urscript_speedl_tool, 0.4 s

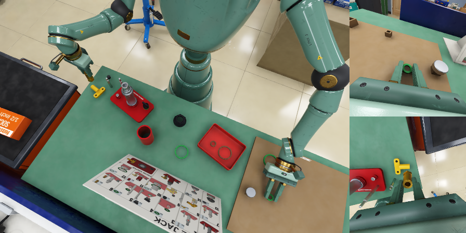R -380 734 498, 0 100 0, -88 0 47, 23. L 383 828 -7, -32 46 -83, -93 0 36, 24. Base. Camera 853, 1 93 37, 100 -1 0

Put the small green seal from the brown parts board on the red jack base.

speedl(in_tool([0.000, 0.000, 0.000, 0.00, 0.00, 0.00]), a=5) # right
rq_move(255) # right
speedl(in_tool([0.009, 0.000, -0.004, 0.00, -0.01, 0.00]), a=5) # left
rq_move(213) # left
set_base([0.000, 0.000, 0.000])
